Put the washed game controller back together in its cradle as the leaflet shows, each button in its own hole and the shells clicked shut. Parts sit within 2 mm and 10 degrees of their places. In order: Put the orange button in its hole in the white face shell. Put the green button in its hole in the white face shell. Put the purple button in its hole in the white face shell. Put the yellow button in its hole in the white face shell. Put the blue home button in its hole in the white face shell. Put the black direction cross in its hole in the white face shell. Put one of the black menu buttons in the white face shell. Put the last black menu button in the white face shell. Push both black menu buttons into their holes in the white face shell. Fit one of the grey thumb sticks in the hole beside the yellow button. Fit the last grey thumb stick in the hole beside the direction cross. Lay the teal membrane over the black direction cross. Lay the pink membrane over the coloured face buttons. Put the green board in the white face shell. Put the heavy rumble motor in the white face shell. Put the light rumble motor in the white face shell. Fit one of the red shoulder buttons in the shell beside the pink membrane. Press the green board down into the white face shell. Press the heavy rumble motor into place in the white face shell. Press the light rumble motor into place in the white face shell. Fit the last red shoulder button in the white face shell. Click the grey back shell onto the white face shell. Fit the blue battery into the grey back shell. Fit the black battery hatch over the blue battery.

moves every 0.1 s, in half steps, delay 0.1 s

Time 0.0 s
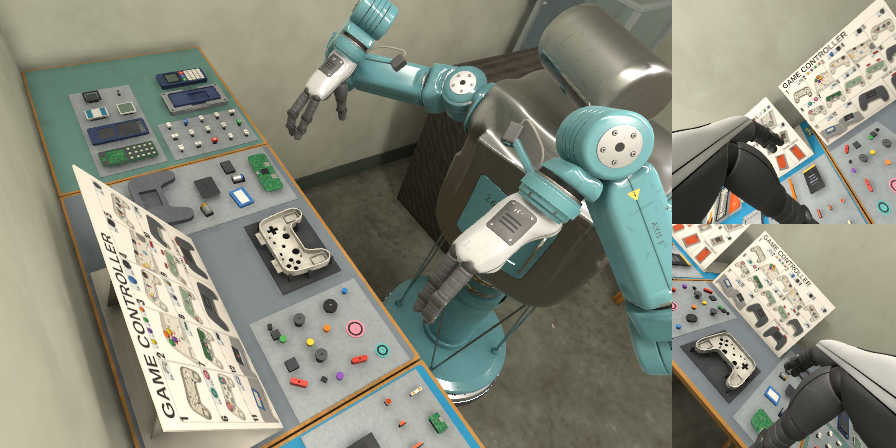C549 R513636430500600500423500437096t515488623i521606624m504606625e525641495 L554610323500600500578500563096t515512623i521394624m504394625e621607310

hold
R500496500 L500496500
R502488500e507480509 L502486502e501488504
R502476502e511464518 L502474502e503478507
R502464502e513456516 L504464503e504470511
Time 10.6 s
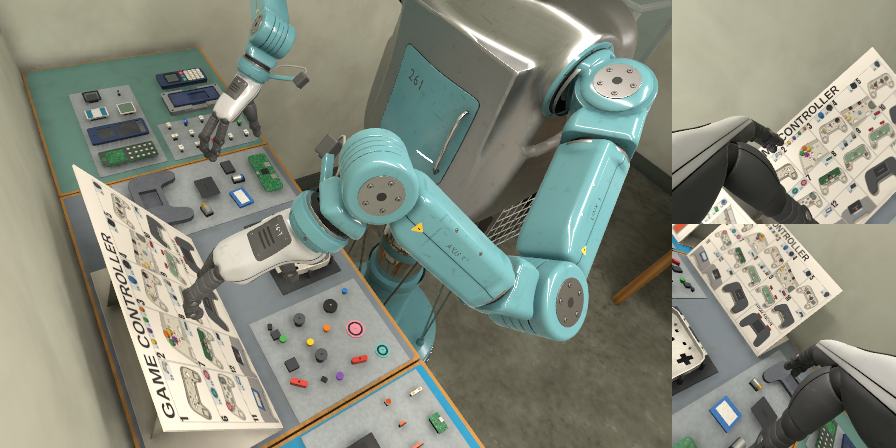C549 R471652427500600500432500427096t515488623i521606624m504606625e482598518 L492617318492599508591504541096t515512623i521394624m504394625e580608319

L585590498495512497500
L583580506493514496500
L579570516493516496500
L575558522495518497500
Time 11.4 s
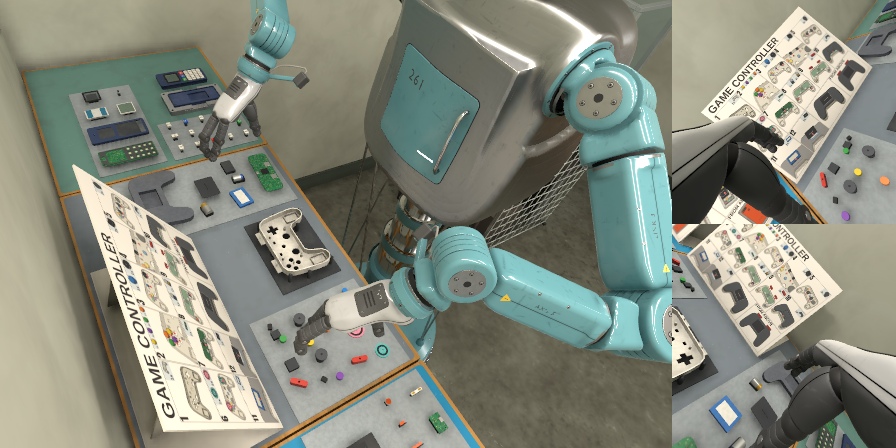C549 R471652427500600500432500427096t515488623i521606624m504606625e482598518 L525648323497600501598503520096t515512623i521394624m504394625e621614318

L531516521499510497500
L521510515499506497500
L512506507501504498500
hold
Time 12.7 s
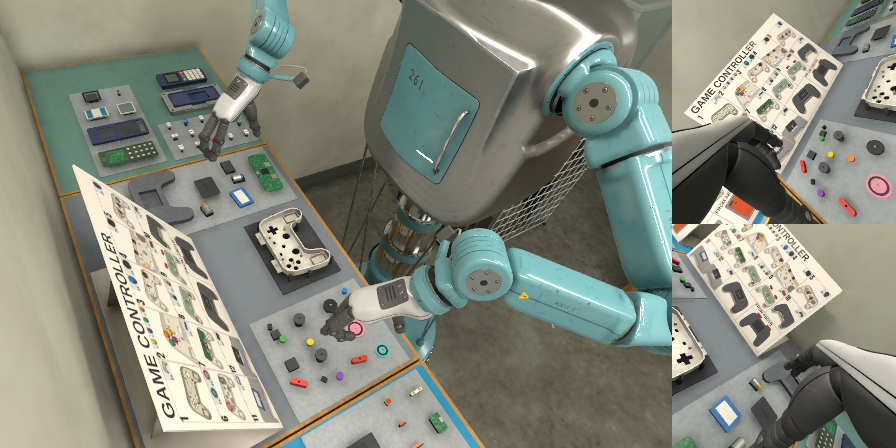C549 R471652427500600500432500427096t515488623i521606624m504606625e482598518 L533652328500600500599500512079t515512623i517395624m504442607e629611318

hold
Lm500502493
Lm500500495
hold
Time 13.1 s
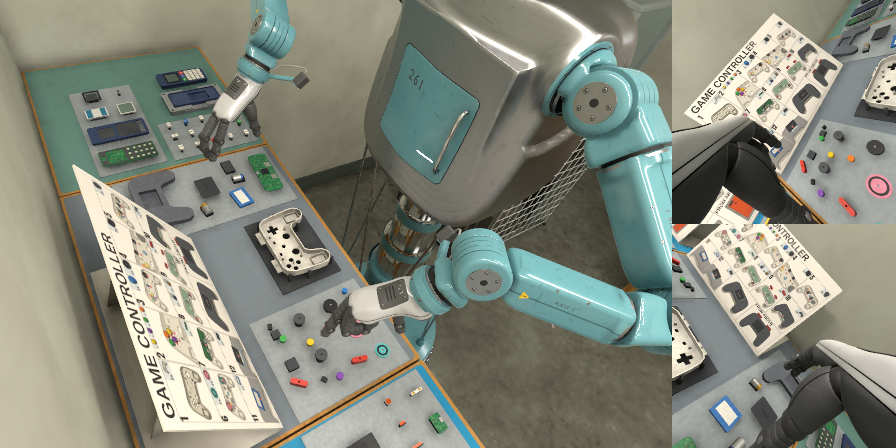C549 R471652427500600500432500427096t515488623i521606624m504606625e482598518 L533652328500600500599500512072t515512623i515395624m506457578e629611318

Ri499500500m500496500
Ri497500500m500476497
Ri496500500m501450480
Ri495500500m502446456
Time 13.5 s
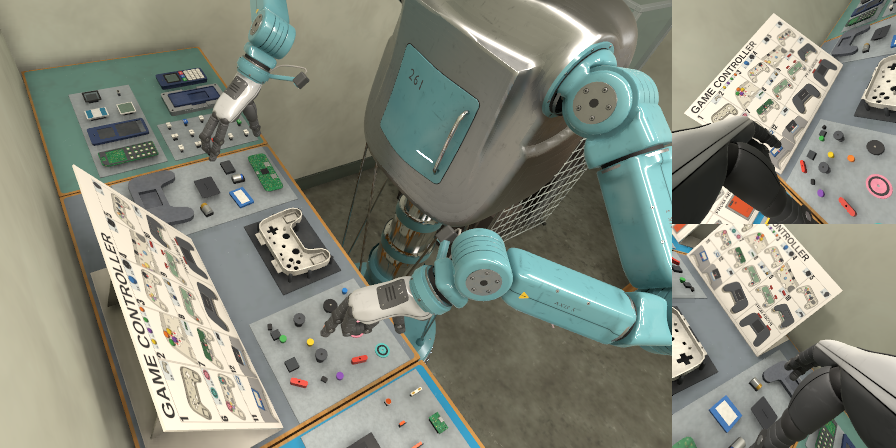C549 R471652427500600500432500427095t515488623i519606624m504589624e482598518 L533652328500600500599500512072t515512623i515395624m506456575e629611318

Rm502467457
Rm501488474
hold
Rm500499495
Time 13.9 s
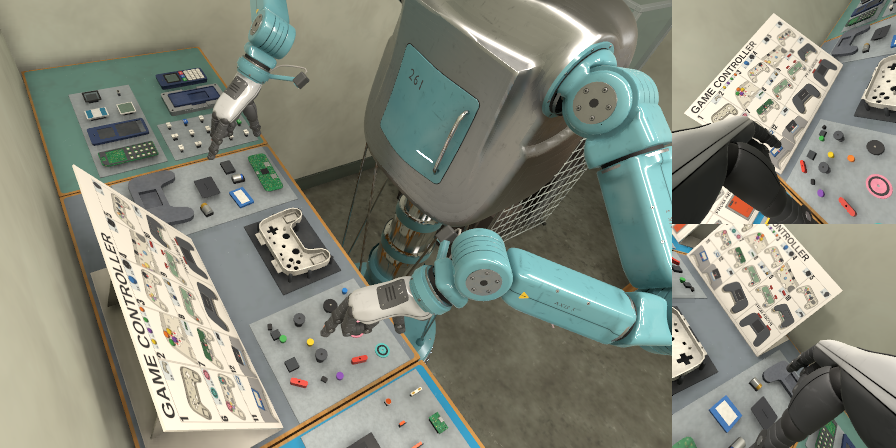C549 R471652427500600500432500427072t515488623i515605624m506544579e482598518 L533652328500600500599500512072t515512623i515395624m506456575e629611318

hold
hold
hold
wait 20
R512510503498506499500 L492512509500506500500t500498501i500508502
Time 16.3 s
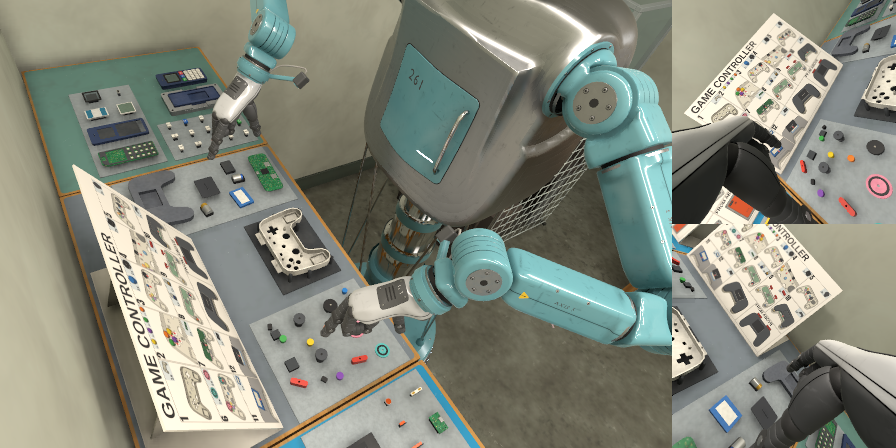C549 R471652427500600500432500427072t515488623i515605624m506544574e482598518 L533652328500600500599500512072t515512623i515395624m506456575e629611318

R526522504498514499500 L483524520500516500500t500493502i500513502
R534532502500524500500 L473536533500536500500t500488501i500516497
R539536501500532500500 L467548539500556500500t500488501i500512494
R544538501500534500500 L465554542500566500500t500490500i500510487
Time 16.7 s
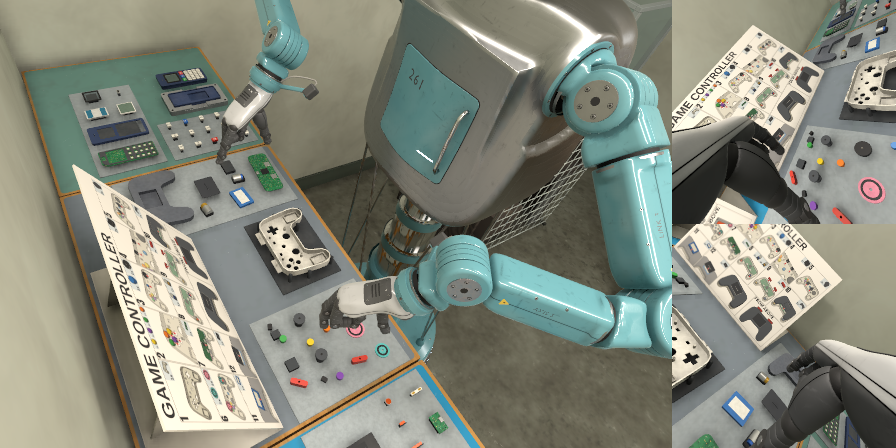C549 R477657428500600500423500436072t515488623i515605624m506544574e482602517 L529658333500600500600500493055t515504625i515411624m506456575e625614319

R545538504500536500500 L467558543500566500500i501511486
R544538505500536500500 L472562539500566500500t500498497i501510489
R544538505502536501500 L480566530500564500500t500495493i501510495
R544538505502534501500e518550462 L488564516501550503500t501490485i501509499
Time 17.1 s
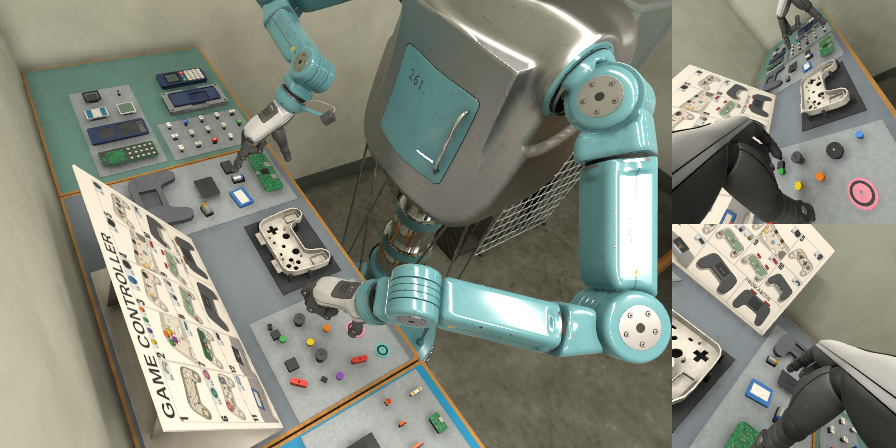C549 R486665428500600499409500459072t515488623i515605624m506544574e485613510 L522671341501600500584499446040t515495624i516425608m506456575e614620320

R542534504500530500500e518542467 L496556507501534503500t500489484i501510500
R530524504500520500500 L499540502500518500500t501491488i501505500
R520516503 L500524500t501491495i501504500
R509508501500502500500 L500512500t501490499
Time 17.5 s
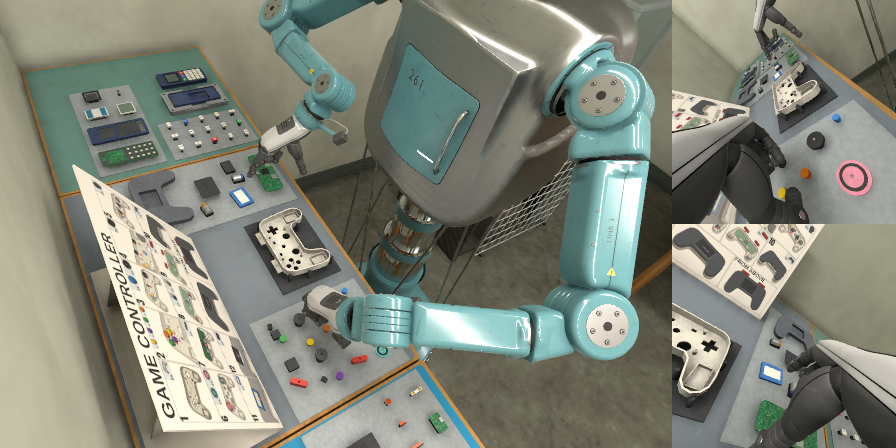C549 R493672429500600499403500477072t515488623i515605624m506544574e489622504 L521682343500600501571500429022t516482607i518435608m506456575e607624323

Lt501489500i500502500
Lt501494500
R500500500 Lt500499498i500505498m500500499
Lt500502500i500501500m500500499
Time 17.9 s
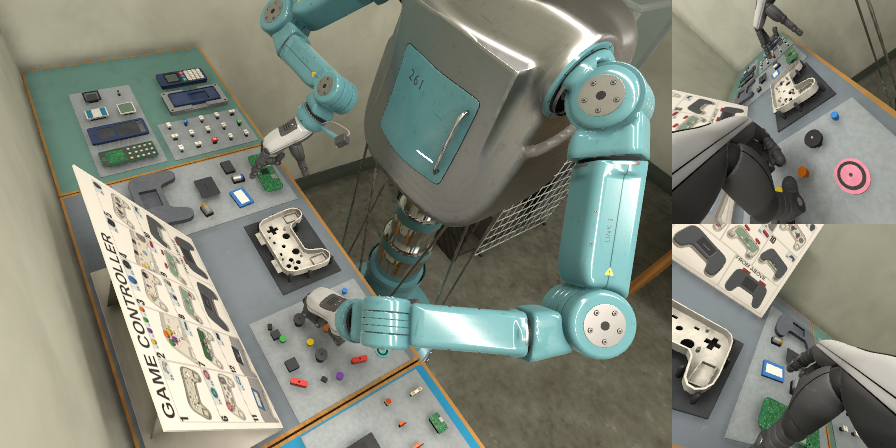C549 R494672429500600499403500477072t515488623i515605624m506544574e490623503 L521683343500600500571500429010t517471607i518437608m506456574e606625324

Lt500498500m501500500
Lt501495498i501504498m500500499
Lt501489496i502510495m500500497
Lt500500501i500498500m500500501
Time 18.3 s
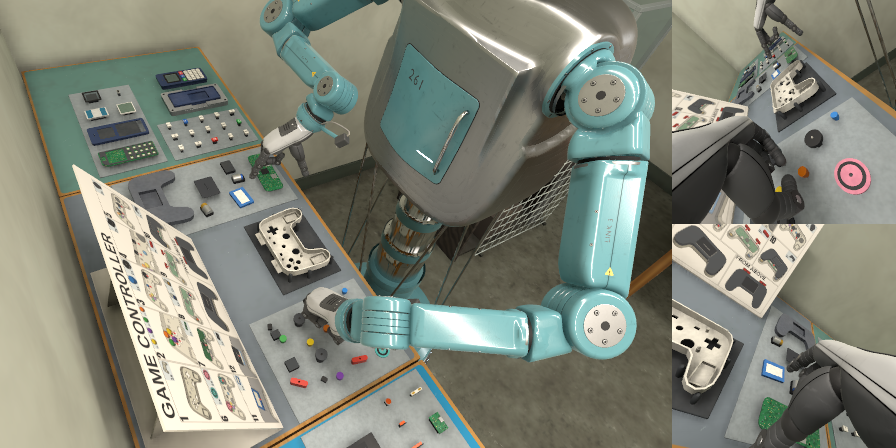C549 R494672429500600499403500477072t515488623i515605624m506544574e490623503 L521683343500600500571500429005t518469605i519440606m506456573e606625324

Lt500502502m500500502
hold
Li499498501
L504508505
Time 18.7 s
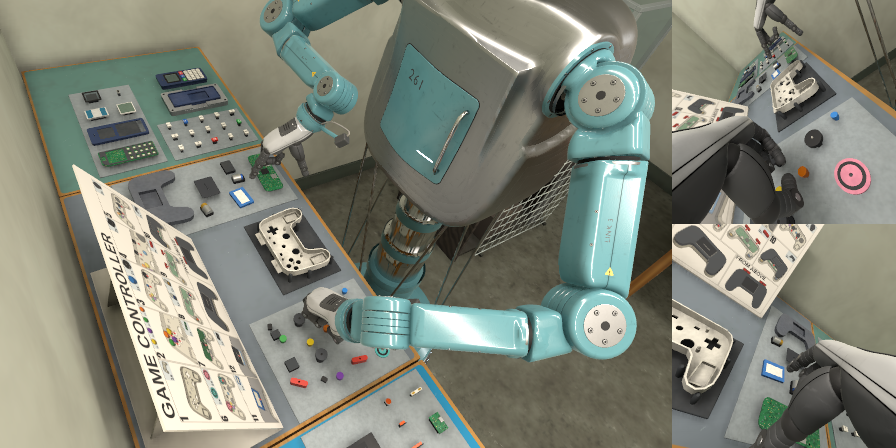C549 R494672429500600499403500477072t515488623i515605624m506544574e490623503 L521683343500600500571500429007t518469606i518437607m506457574e606625324

L511518509
L511522509
L506520506
L501518503
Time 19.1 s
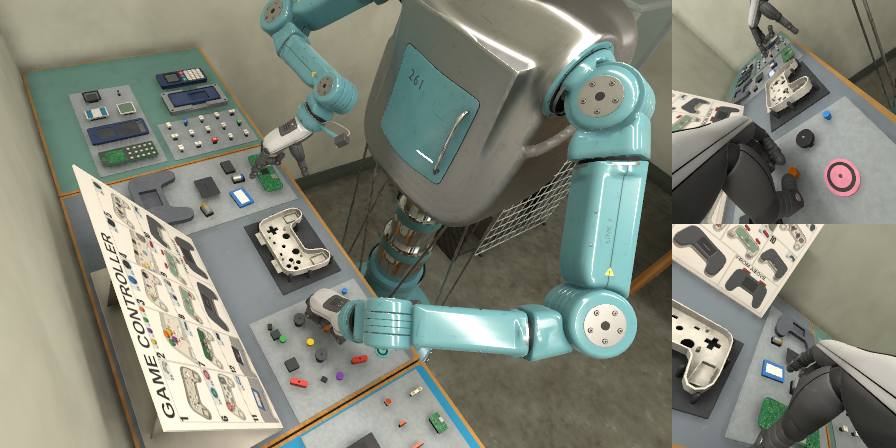C549 R494672429500600499403500477072t515488623i515605624m506544574e490623503 L523686344500600500571500429007t518469606i518437608m506457574e608626324

L500512500
L500506500
hold
hold
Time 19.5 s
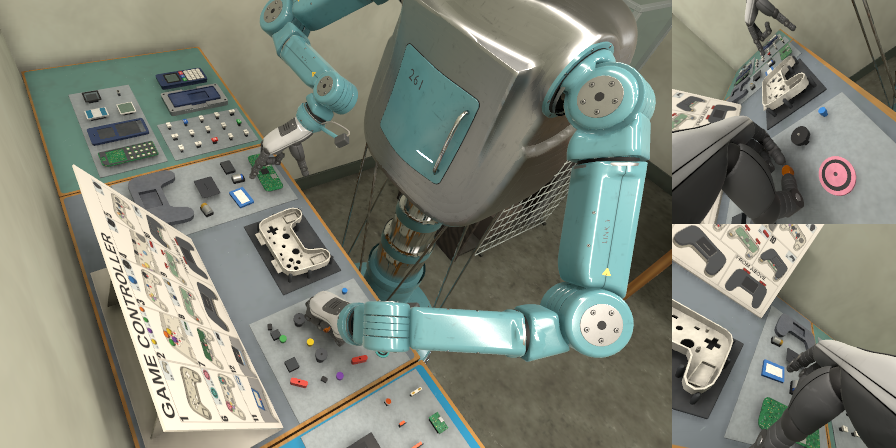C549 R494672429500600499403500477072t515488623i515605624m506544574e490623503 L523689345500600500571500429007t518469606i518437608m506457574e608627325

hold
L500500500t500496500i501504500
Lt500495500i501505500
hold
Li500505500
Lt500502499i500501499
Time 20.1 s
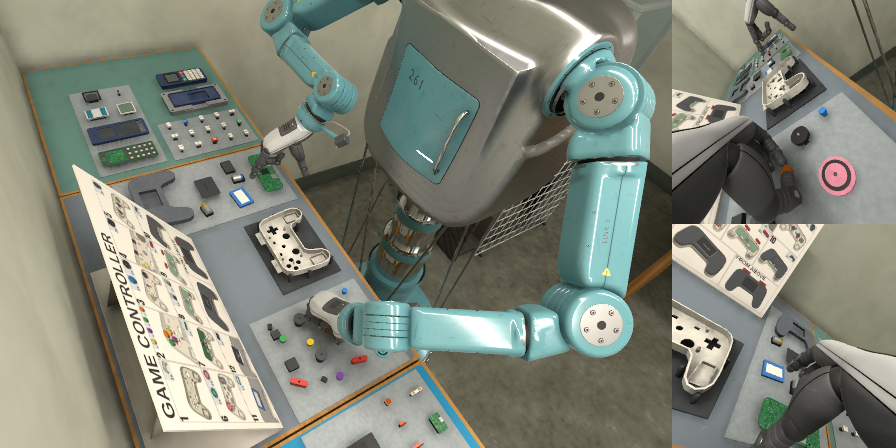C549 R494672429500600499403500477072t515488623i515605624m506544574e490623503 L523689345500600500571500429001t518465607i519441608m506457574e608627325

Lm500500498
Lt500500499i500501499m500500497
hold
Lm500500498
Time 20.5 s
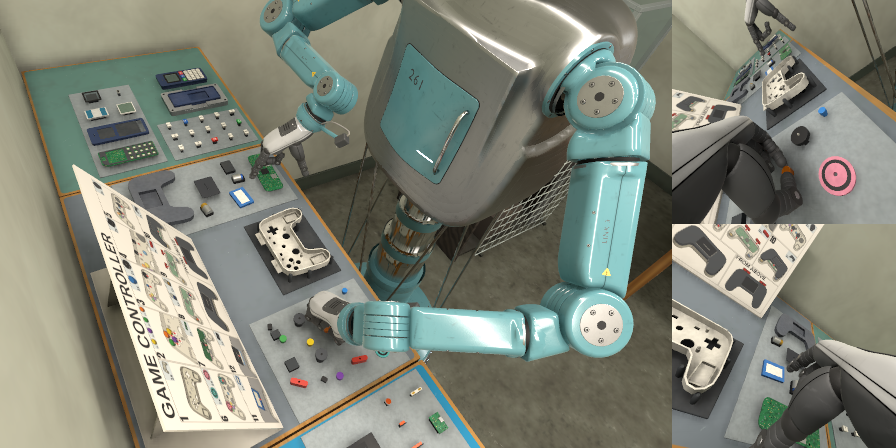C549 R494672429500600499403500477072t515488623i515605624m506544574e490623503 L523689345500600500571500429002t518467606i519442607m506456573e608627325

Li500501500
L500498500
L500492500t500499500
L500482500
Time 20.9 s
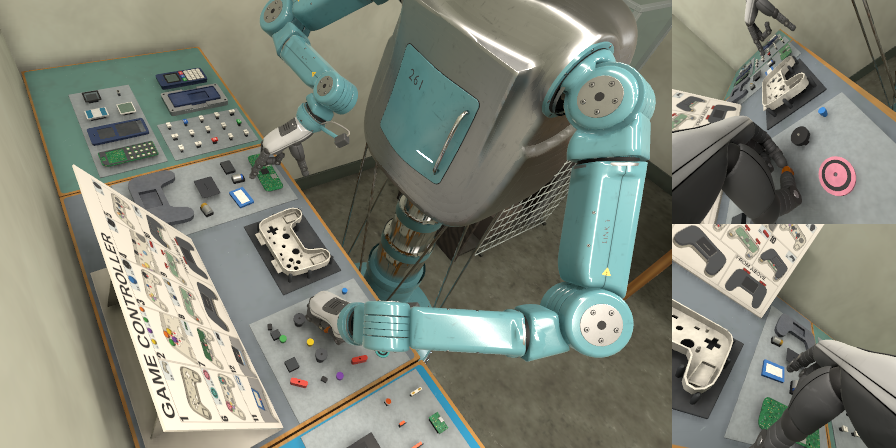C549 R494672429500600499403500477072t515488623i515605624m506544574e490623503 L523688345500600500571500429002t518466606i518443607m506456571e608626325

L498470499i500501500
L498464499
L501470498
L501480498t500498499i500502499
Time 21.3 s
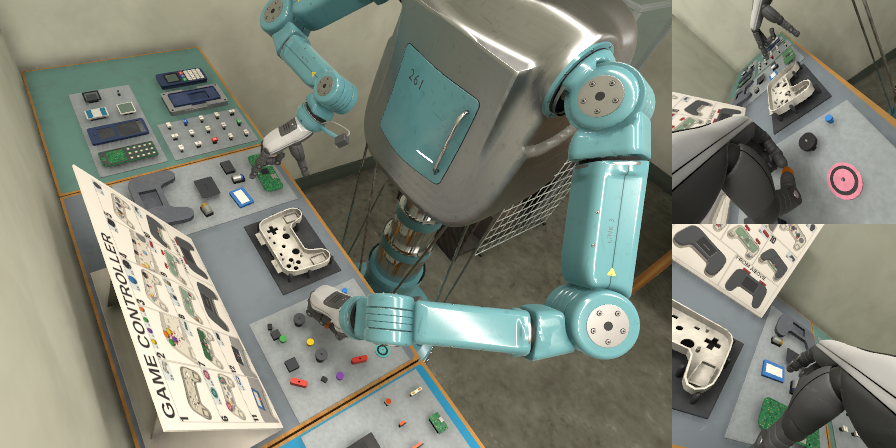C549 R494672429500600499403500477072t515488623i515605624m506544574e490623503 L523683345500600500571500429002t518466606i518443608m507456571e608625324

L500490500
hold
hold
hold
L493492507
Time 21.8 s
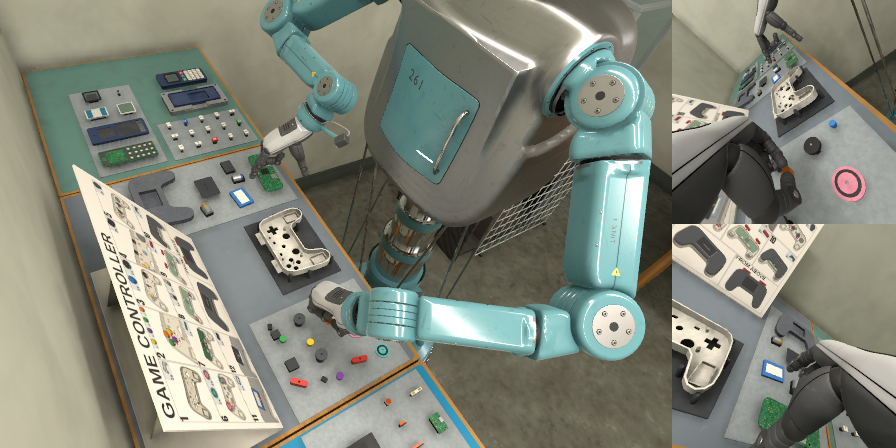C549 R494672429500600499403500477072t515488623i515605624m506544574e490623503 L523680344500600500571500429001t518466606i518443608m507456571e608624323

L485484521500498500500
L472486546500494500500
L459492567500488500500
L450496578499484502500
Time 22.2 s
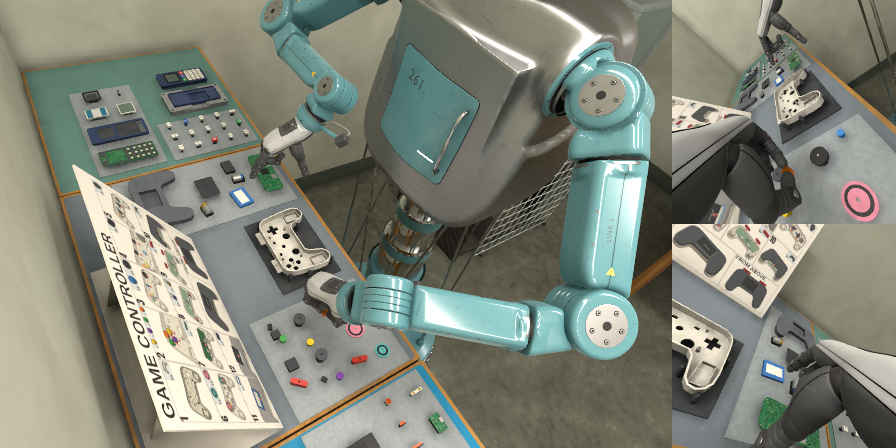C549 R494672429500600499403500477072t515488623i515605624m506544574e490623503 L520678349500600500572500431001t518466606i518443608m507456571e606625324

L447498580499482502500
L450500578500482500500
L456502572500484500500
L466508556499488502500
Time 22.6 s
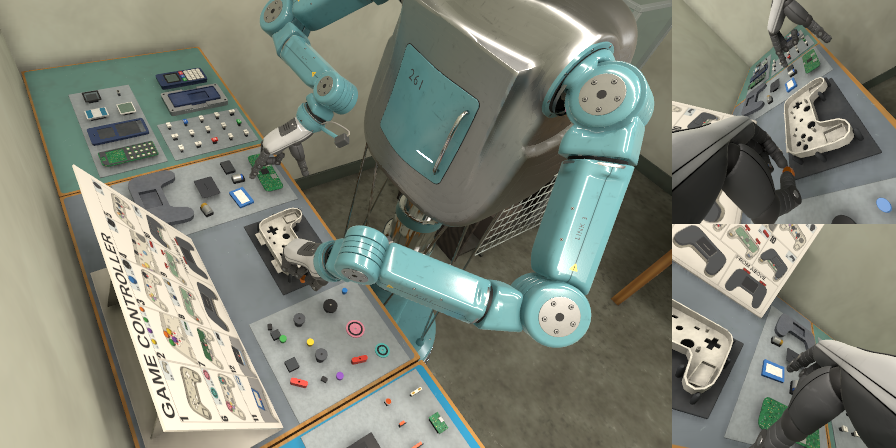C549 R494672429500600499403500477072t515488623i515605624m506544574e490623503 L509677366500600500580500441001t518466606i518443608m507456571e596631331

L476516544
L487520525500498500500
L495520511
hold
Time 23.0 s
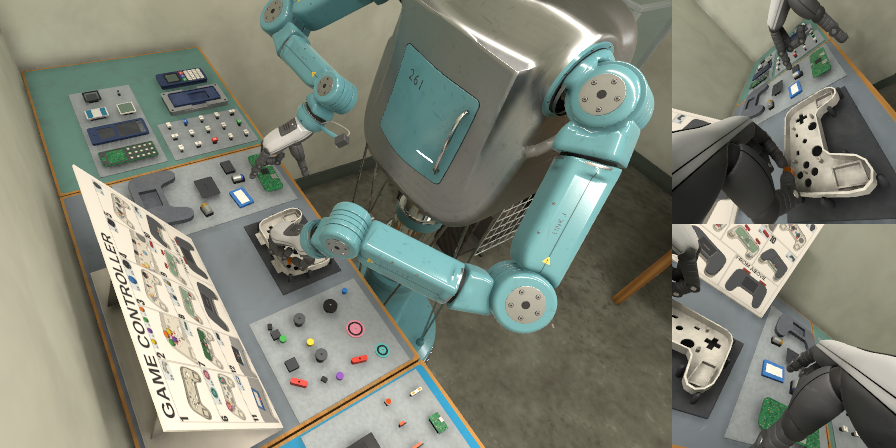C549 R494672429500600499403500477072t515488623i515605624m506544574e490623503 L503680376500600500584500445001t518466606i518443608m507456571e590635338

hold
hold
hold
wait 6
L500504500
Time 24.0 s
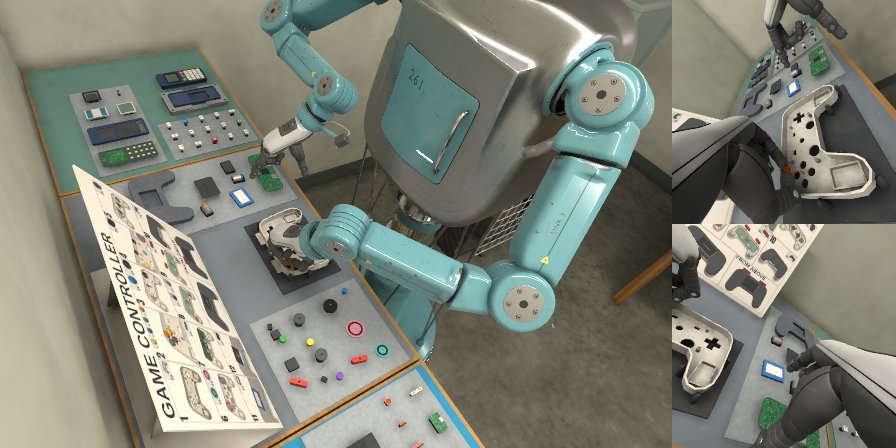C549 R494672429500600499403500477072t515488623i515605624m506544574e490623503 L503682376500600500584500445001t518466606i518443608m507456571e590635338

L499508502
L499510502
L499508502
L500504500
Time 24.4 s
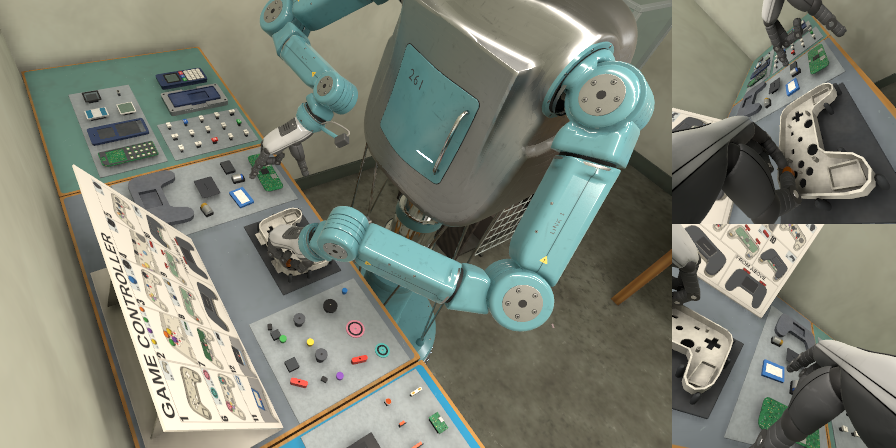C549 R494672429500600499403500477072t515488623i515605624m506544574e490623503 L503683376500600500584500445001t518466606i518443608m507456571e590636339

hold
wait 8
Lt500499500i500501500
Lt500499500
Lt500501500i500499500
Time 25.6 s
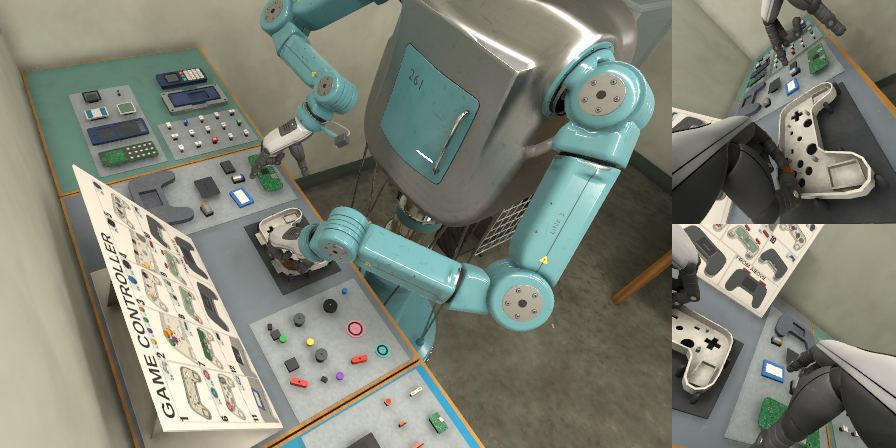C549 R494672429500600499403500477072t515488623i515605624m506544574e490623503 L503683376500600500584500445001t518466606i518443608m507456571e590636339

Lt500502500i500498500
Lt500503500i500497500
Lt500501500i499496500m500500501
Li499496500
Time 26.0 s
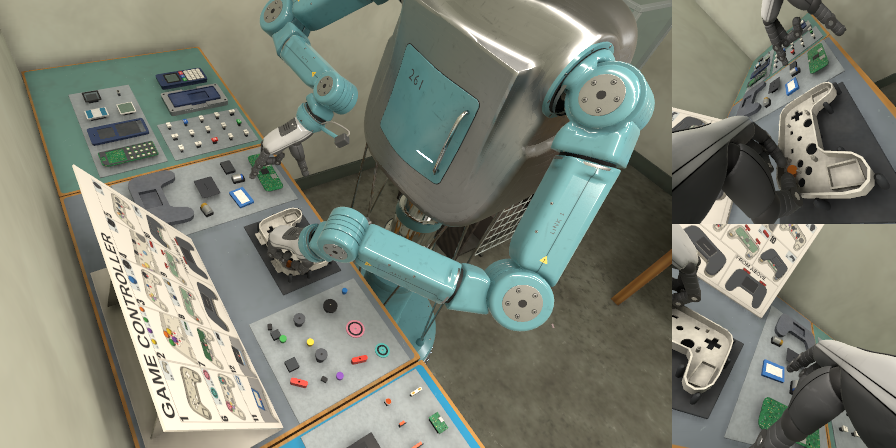C549 R494672429500600499403500477072t515488623i515605624m506544574e490623503 L503683376500600500584500445004t518468606i518441608m506456571e590636339

Lm500500501
Li500499500m500500502
hold
L499496497m500500502
L498486487500498500500
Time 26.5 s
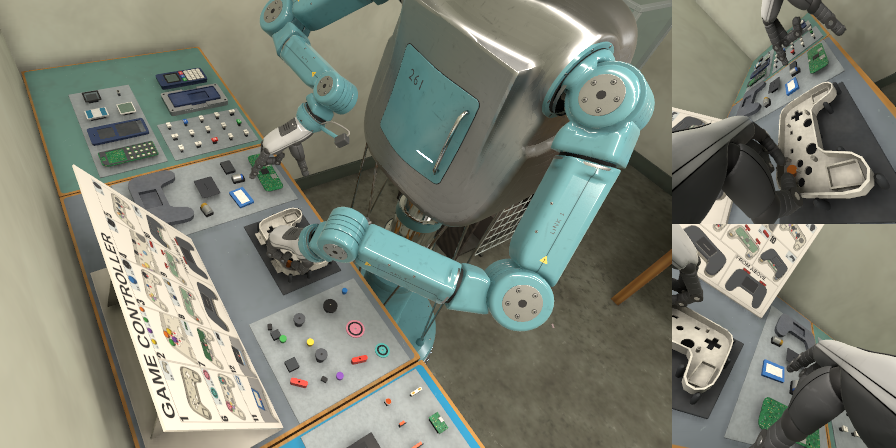C549 R494672429500600499403500477072t515488623i515605624m506544574e490623503 L503683376500600500584500445005t518468606i518438608m507457573e590636339

L498478468500492500500
L500480439500480500500
L500488416500470500500
L501494407500466500500
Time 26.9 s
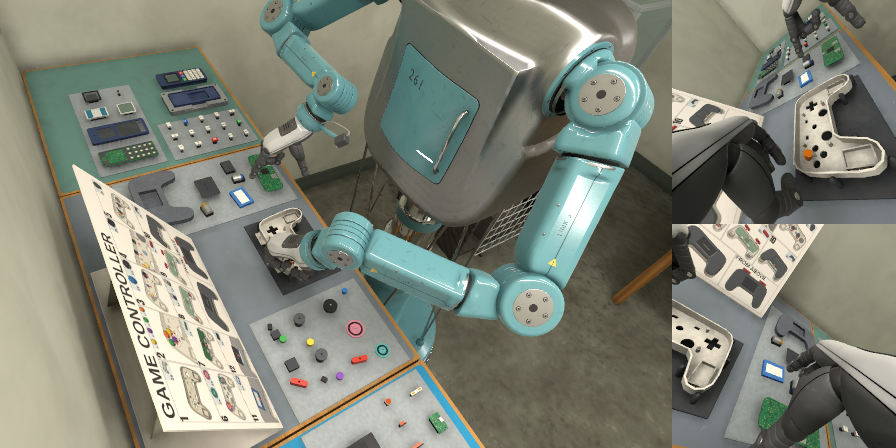C549 R494672429500600499403500477072t515488623i515605624m506544574e490623503 L503679367500600500589500454006t518468606i518438608m507457574e592634336

L500498404500464500500
L500502404500462500500
L500506411500466500500
L500508423500474500500
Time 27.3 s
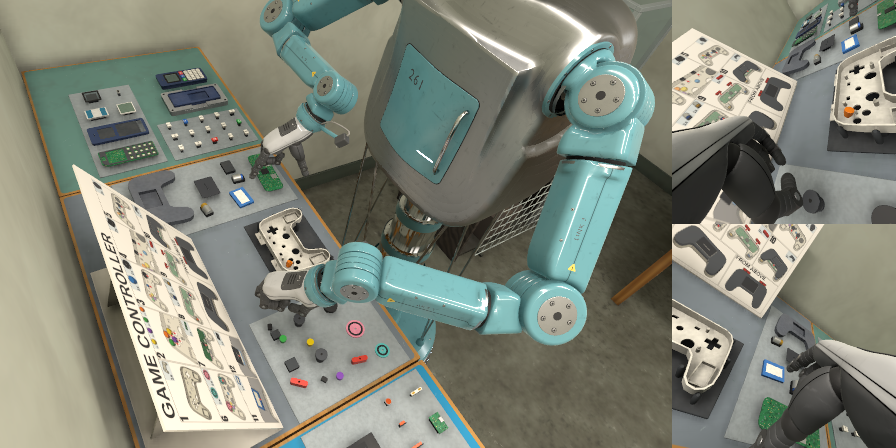C549 R494672429500600499403500477072t515488623i515605624m506544574e490623503 L503679346500600500598500480006t518468606i518438608m507457574e597632332

L500510442499482502500
L499514467499490502500
L499516486
hold
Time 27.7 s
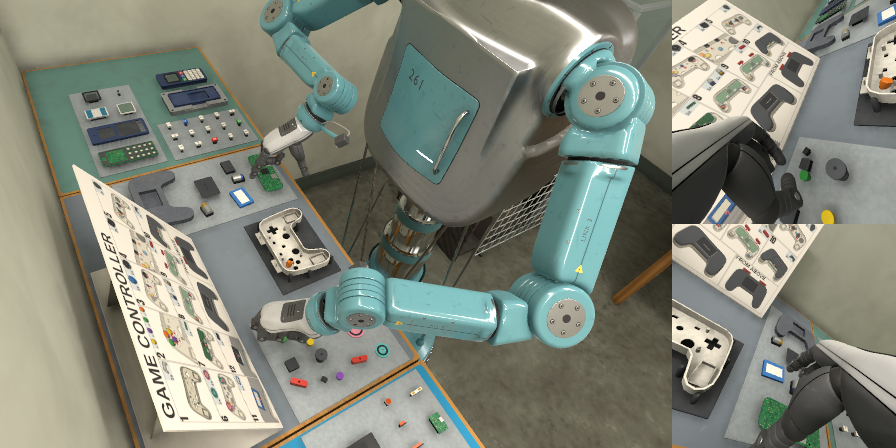C549 R494672429500600499403500477072t515488623i515605624m506544574e490623503 L503682336500600500600500491006t518468606i518438608m507457574e599631331

L500502500498500499500
hold
hold
hold
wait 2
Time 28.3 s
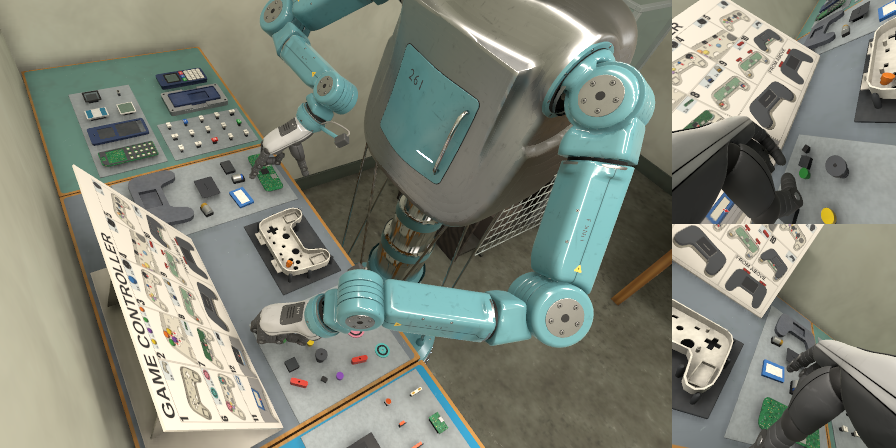C549 R494672429500600499403500477072t515488623i515605624m506544574e490623503 L503683335500600500600500491006t518468606i518438608m507457574e598631331

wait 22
L500492500
L500486500
L500486500
L499490502
hold
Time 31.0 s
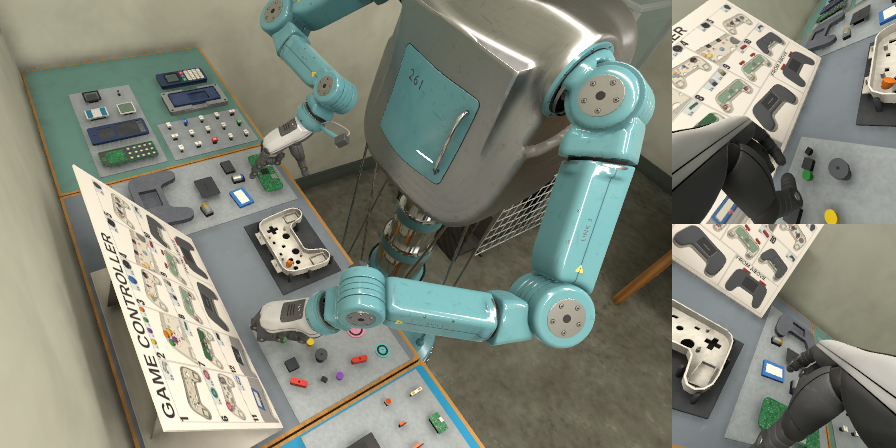C549 R494672429500600499403500477072t515488623i515605624m506544574e490623503 L503680335500600500600500491006t518468606i518438608m507457574e599631330

L500498500
hold
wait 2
Lt504498501i499497502m500500501
Lt524487502i498478509m499500514
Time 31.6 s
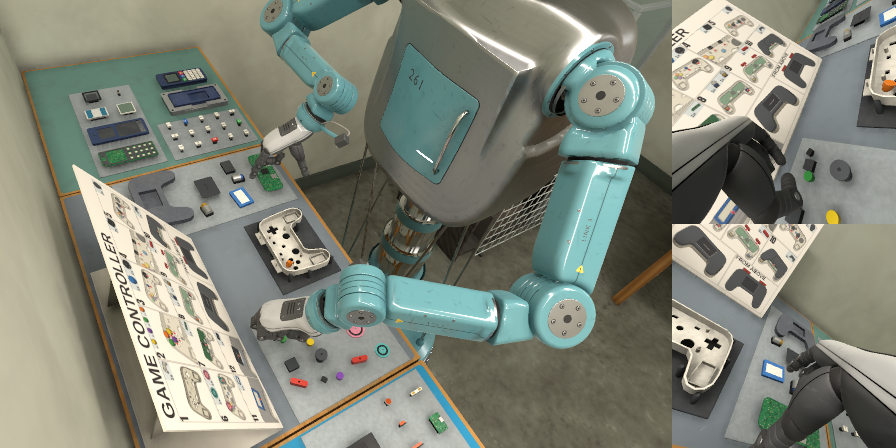C549 R494672429500600499403500477072t515488623i515605624m506544574e490623503 L503680335500600500600500491006t518468606i518438608m507457574e598631330

Lt541470495i500450508m497471546
Lt542455482i507432491m497418544
Lt522448470i509447484m499399513
Lt495454469i509471482m501425485
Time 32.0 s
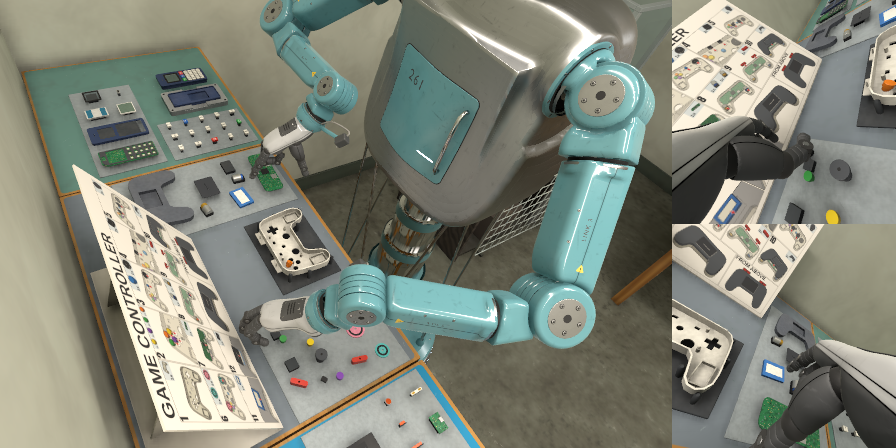C549 R494672429500600499403500477072t515488623i515605624m506544574e490623503 L503680335500600500600500491028t565433599i520376612m503404627e598631330

Lt490473480i505489489m501468482
L500500500t495491492i501500499m500493495
Lt500506505i494519515m499515509
Lt495522513i490550526m499569514
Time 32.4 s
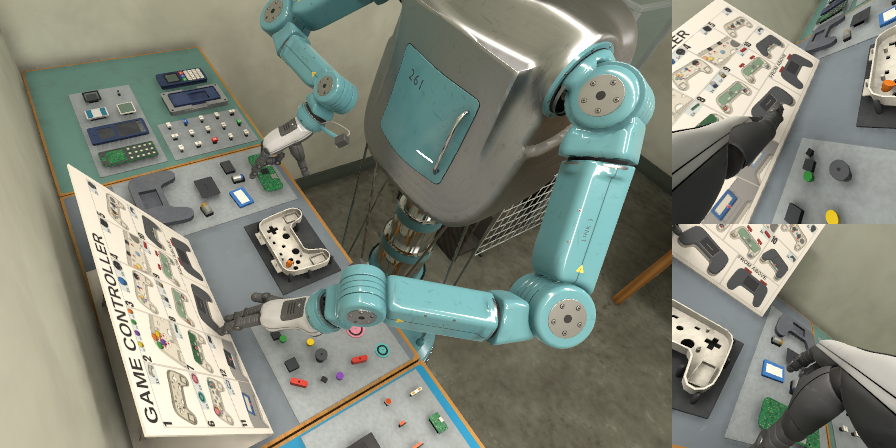C549 R494672429500600499403500477072t515488623i515605624m506544574e490623503 L503680336500600500600500491026t560399574i526362604m505354609e599631330

Lt483535513i493576520m501596481
Lt470543502i497563507m502577455
Lt472536496m502534459
Lt480524493i500512498m501506483
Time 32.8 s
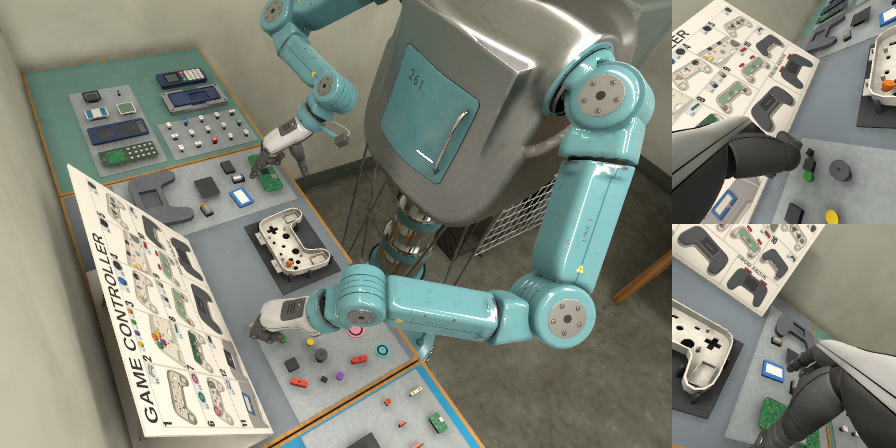C549 R494672429500600499403500477072t515488623i515605624m506544574e490623503 L503680336500600500600500491000t537438586i516441628m505454587e598631330

Lt490511496i500504499m501502493
Li500504499m500500494
Lt498502499i501505498m500500496
L502488508
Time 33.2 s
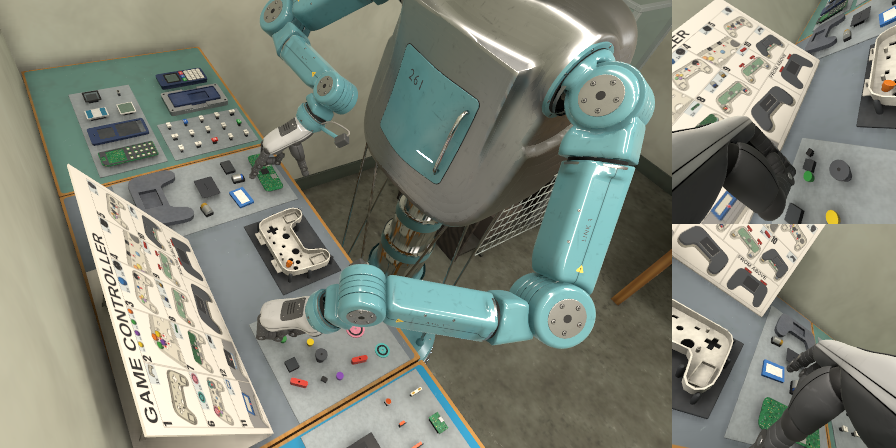C549 R494672429500600499403500477072t515488623i515605624m506544574e490623503 L503680335500600500600500491000t522455581i517449625m506456575e598631330

L502474520
L504476547i500502499
L505484576
L509492597i500502500
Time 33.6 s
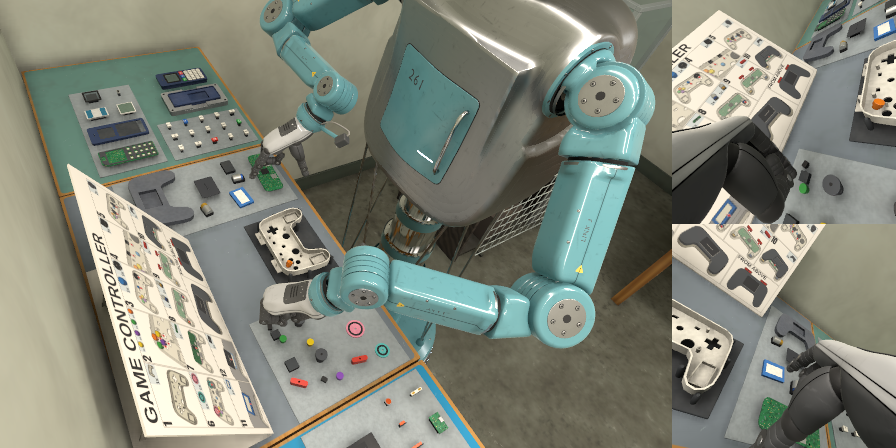C549 R494672429500600499403500477072t515488623i515605624m506544574e490623503 L504676343500600500600500491000t521456581i517453624m506456575e599631331

L510498602
L509502601
L505504595i500499501
L505502580
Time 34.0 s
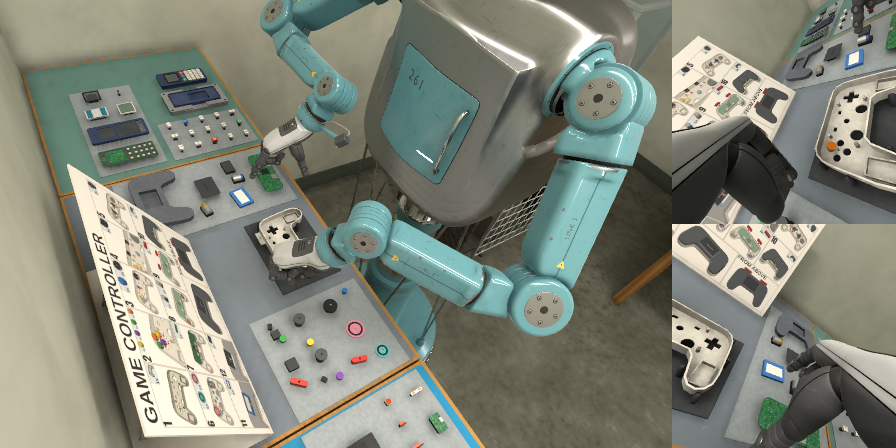C549 R494672429500600499403500477072t515488623i515605624m506544574e490623503 L505675364500600500600500491000t521456581i517454624m506456575e598637338

L504504566
L502506543502500501500
L502510524
L500508512
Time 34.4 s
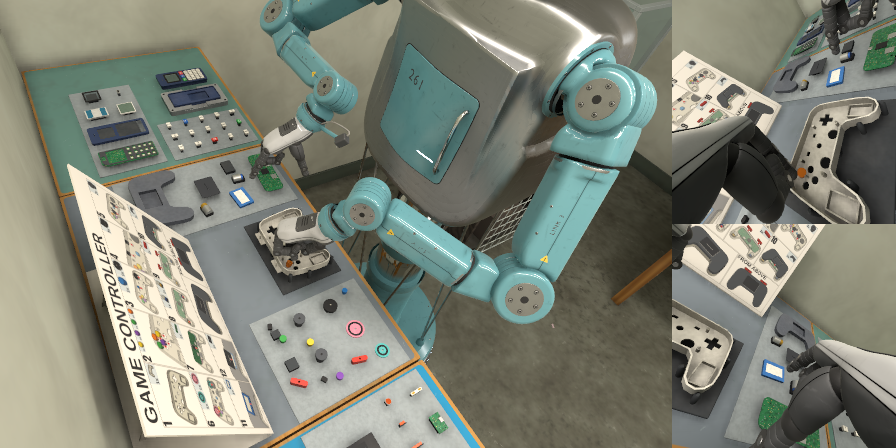C549 R494672429500600499403500477072t515488623i515605624m506544574e490623503 L506676377499600500600501491000t521456581i518454624m506456575e596641346

L500504504
hold
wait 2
L497508498
L492516498
